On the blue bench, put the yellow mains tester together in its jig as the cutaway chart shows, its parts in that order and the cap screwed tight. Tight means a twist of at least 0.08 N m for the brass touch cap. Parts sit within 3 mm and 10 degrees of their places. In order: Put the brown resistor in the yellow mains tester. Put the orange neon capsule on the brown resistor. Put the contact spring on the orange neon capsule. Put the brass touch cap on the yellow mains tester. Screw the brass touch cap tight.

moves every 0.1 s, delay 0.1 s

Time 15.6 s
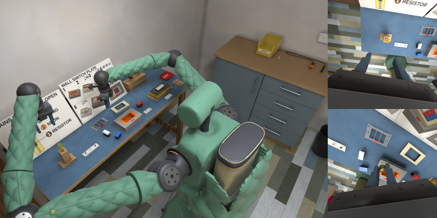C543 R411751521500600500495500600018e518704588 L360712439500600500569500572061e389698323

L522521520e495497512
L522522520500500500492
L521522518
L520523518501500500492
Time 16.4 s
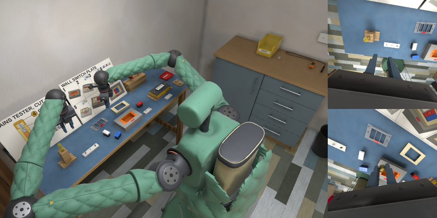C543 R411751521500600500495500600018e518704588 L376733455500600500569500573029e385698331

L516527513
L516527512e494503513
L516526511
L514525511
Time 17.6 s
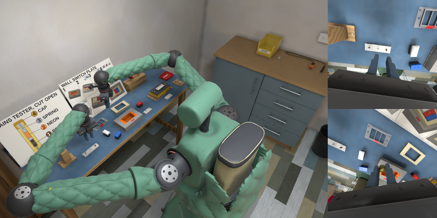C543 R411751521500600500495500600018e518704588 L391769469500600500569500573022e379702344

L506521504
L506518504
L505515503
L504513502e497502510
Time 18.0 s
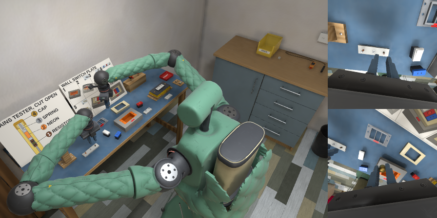C543 R411751521500600500495500600018e518704588 L393779471500600500569500573022e377705347

L502507502
hold
hold
hold
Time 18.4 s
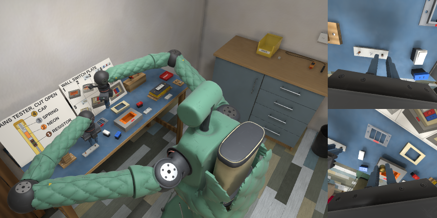C543 R411751521500600500495500600018e518704588 L394783472500600500569500573022e376705348

hold
hold
L502498500
L503497500
hold
hold
L501498500
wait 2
L501501500
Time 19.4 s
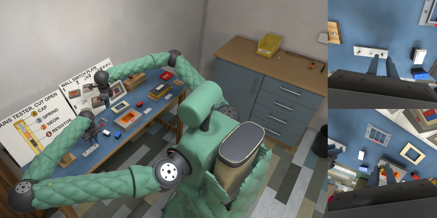C543 R411751521500600500495500600018e518704588 L394782472500600500569500573022e376705348

L501505500
L501509500
L501510500
L501509499
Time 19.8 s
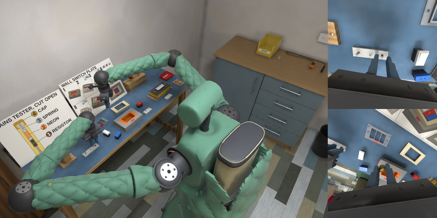C543 R411751521500600500495500600018e518704588 L394785472500600500569500573022e376706349

L501507499
hold
L501500500
hold
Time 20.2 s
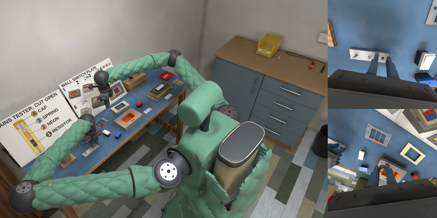C543 R411751521500600500495500600018e518704588 L394788471500600500569500573022e376708349

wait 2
L501498500500500500497
L502498500
hold
L502498500500500500497
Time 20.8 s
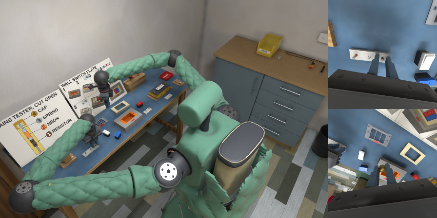C543 R411751521500600500495500600018e518704588 L394788471500600500569500573019e376708349

hold
L501499500500500500497
hold
L501498500500500501497
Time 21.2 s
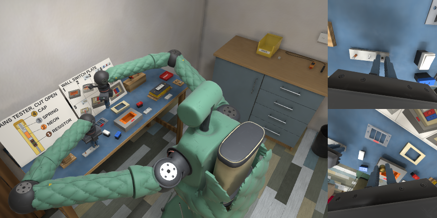C543 R411751521500600500495500600018e518704588 L394789471500600500569499573013e376708349

hold
L502498500500500500497
hold
L501499500500500500497
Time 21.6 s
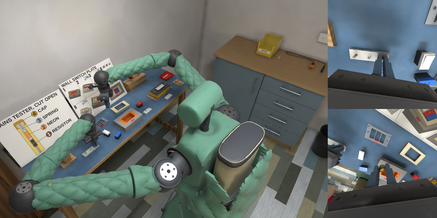C543 R411751521500600500495500600018e518704588 L394788472500600501569500573005e376708349

hold
hold
L501498500500500500507
hold
hold
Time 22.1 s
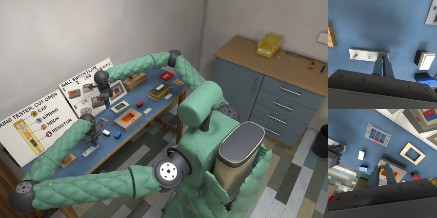C543 R411751521500600500495500600018e518704588 L394788472500600501569500572005e376708349

hold
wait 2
L501495500
L501492500
L502491500
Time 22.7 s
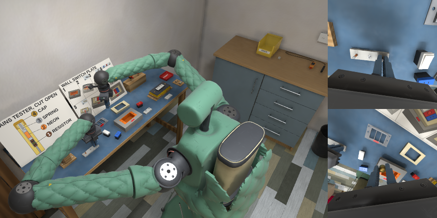C543 R411751521500600500495500600018e518704588 L394787472500600501569500572005e376708349

L502490500
L501487500
L501484499e501494503
L501482499
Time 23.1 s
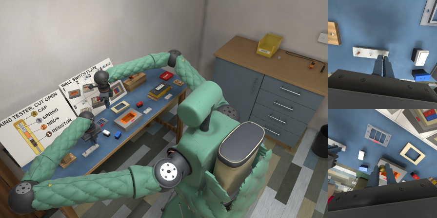C543 R411751521500600500495500600018e518704588 L394783471500600501569500573005e376707348

L501478499
L500476498
L498474498
L495472496
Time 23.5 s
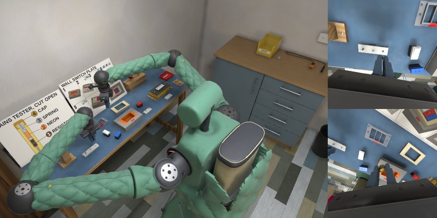C543 R411750521500600500495500600018e518704588 L393774471500600501569500572005e377704346

L492470494e503493496
L490470491
L487470489
L485471488
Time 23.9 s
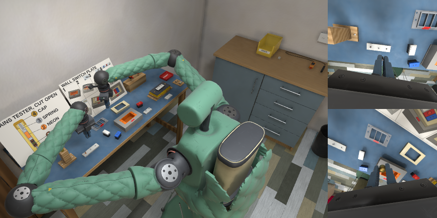C543 R411751521500600500495500600018e518704588 L389762468500600501569499572005e379701342

L484473488
L482474488e504497493
L480474486
L480476484
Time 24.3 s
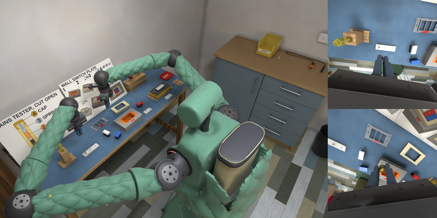C543 R411751521500600500495500600018e518704588 L381750462500600501569499572005e382700336

L477478483
L477483483
L479488484e503502493
L480492484
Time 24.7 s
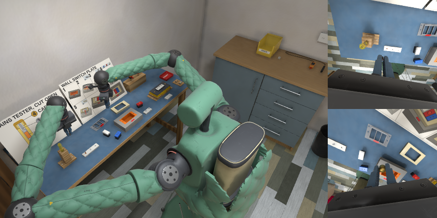C543 R411751521500600500495500600018e518704588 L371742454500600501569499572005e384702330

L482496485
L484500486
L486504488
L488505489
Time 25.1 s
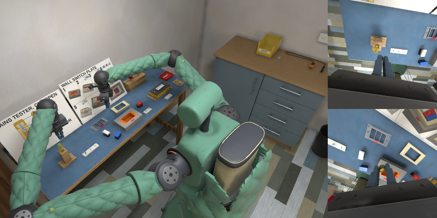C543 R411750521500600500495500600018e518704588 L362742448500600501569499572005e386705325

L491504491
L496502495
hold
L501498500
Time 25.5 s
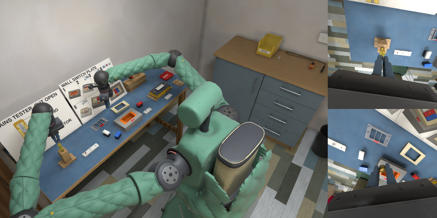C543 R411751521500600500495500600018e518704588 L359744445500600501569499572005e387707322

hold
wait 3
L502500500
L502502500
L502504500
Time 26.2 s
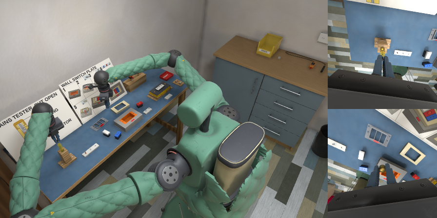C543 R411751521500600500495500600018e518704588 L359745445500600501569500572005e387707322

L502505500
L502504500
L501503500
hold
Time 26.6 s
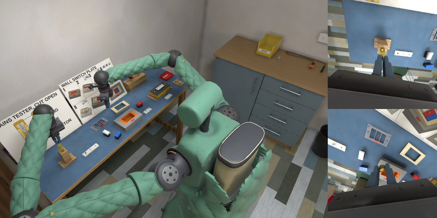C543 R411751521500600500495500600018e518704588 L359747445500600500569500573005e387708322

L502499500
hold
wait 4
L502499500
L502500500
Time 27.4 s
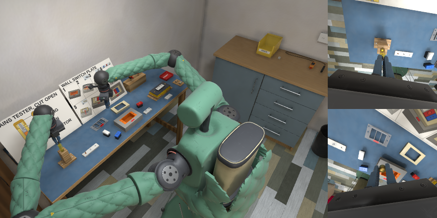C543 R411751521500600500495500600018e518704588 L359748445500600501569500572005e387709322

L501501500
L501502500
L502502500e498496505
L502501500
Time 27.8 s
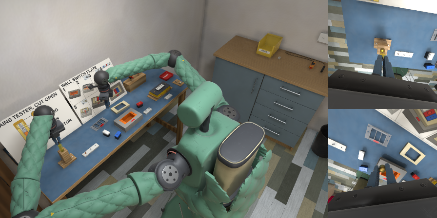C543 R411751521500600500495500600018e518704588 L359749445500600501569500573005e387709322

hold
hold
L501498500
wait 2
L502498500500500500515
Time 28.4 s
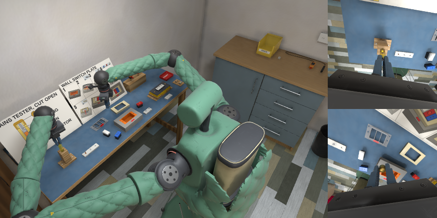C543 R411751521500600500495500600018e518704588 L359750445500600501569500573005e387708322

hold
hold
hold
hold
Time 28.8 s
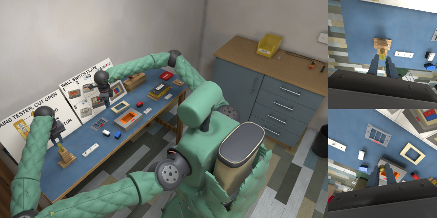C543 R411751521500600500495500600018e518704588 L359750445500600501569500573020e387708322

hold
hold
hold
L502492500
L503486501
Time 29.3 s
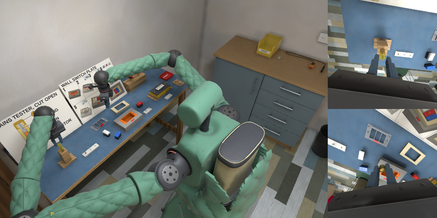C543 R411751521500600500495500600018e518704588 L359750445500600500569500573020e387708322

L506488503
L510494506
L516499509
L522501511
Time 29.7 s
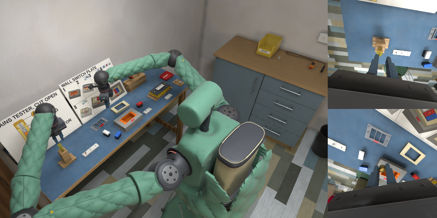C543 R411751521500600500495500600018e518704588 L362746447500600501569500573020e387707323

L524501512
L524502512
L523507512e496494513
L521514511
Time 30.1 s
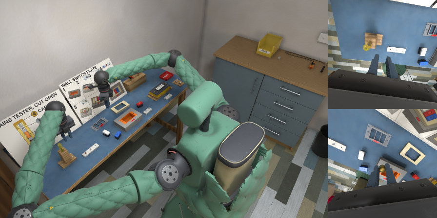C543 R411751521500600500495500600018e518704588 L371748452500600500569500573020e385705326

L519520509
L519524508
L516526505
L512526504
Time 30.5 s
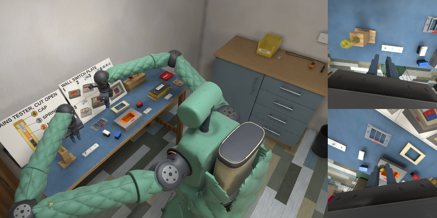C543 R411750521500600500495500600018e518704588 L379758456500600500569500572020e384705330

L509526502e496504507
L508526501
L507526501
L504526500
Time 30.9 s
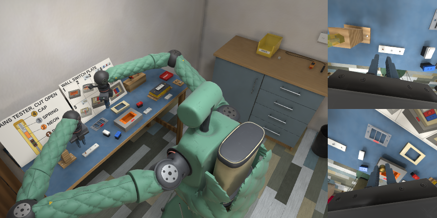C543 R411751521500600500495500600018e518704588 L382770457500600500569500572020e383708331

L503523500
L502520500
L502518500e497503507
L501517500
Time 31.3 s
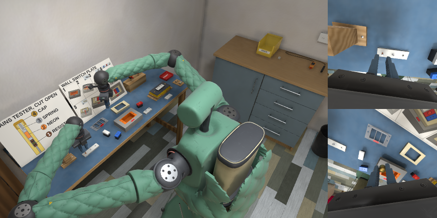C543 R411751521500600500495500600018e518704588 L383781457500600500569500573020e382711331

L501514500
L501511500
L501506500
hold
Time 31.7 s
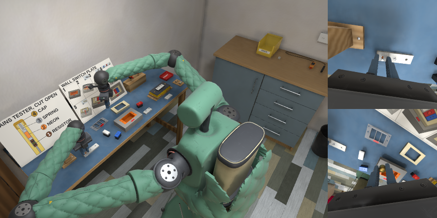C543 R411751521500600500495500600018e518704588 L383787457500600500569500573020e381713332

hold
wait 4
L501498500500500500497
hold
hold
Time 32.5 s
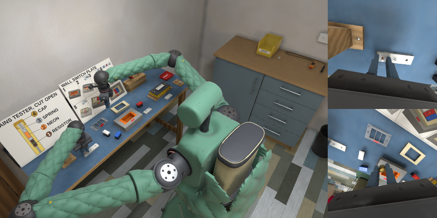C543 R411751521500600500495500600018e518704588 L383788457500600501569499572018e381713332

L502498500500500501497
hold
L502498500500500500497
L501498500
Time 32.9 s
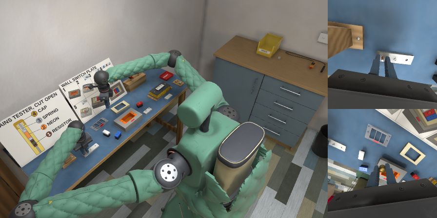C543 R411751521500600500495500600018e518704588 L383787457500600501569500572011e381713332

L501498500500500500497
hold
L501498500500500500497
hold
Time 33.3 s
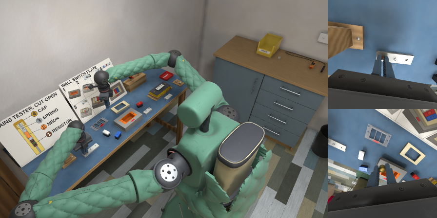C543 R411751521500600500495500600018e518704588 L383787457500600501569500572005e381713332

hold
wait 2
L502499500500500500507
hold
hold
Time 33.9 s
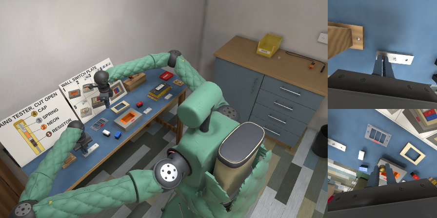C543 R411751521500600500495500600018e518704588 L383787457500600501569500573005e381713332

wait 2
L501495501
L501492501
L501490500
L501489500
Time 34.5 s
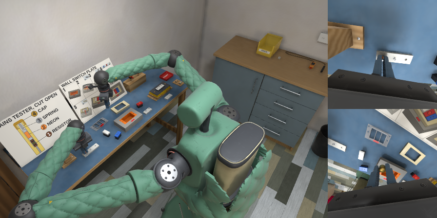C543 R411751521500600500495500600018e518704588 L383786457500600500569500573005e381713332

L501487500
L500484499
L500480499e500493503
L500476498
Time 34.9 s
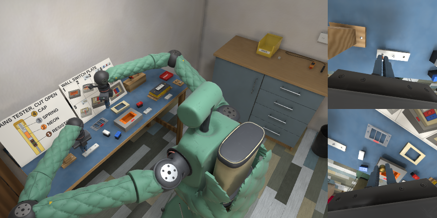C543 R411751521500600500495500600018e518704588 L383781457500600501569499572005e382712331

L500472498
L499470499
L497468501
L496467501e500488506
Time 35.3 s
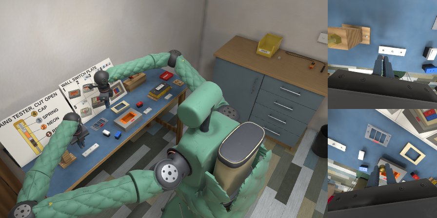C543 R411751521500600500495500600018e518704588 L382770457500600501569499572005e383709330

L495466500
L495467499
L491468497
L486470495
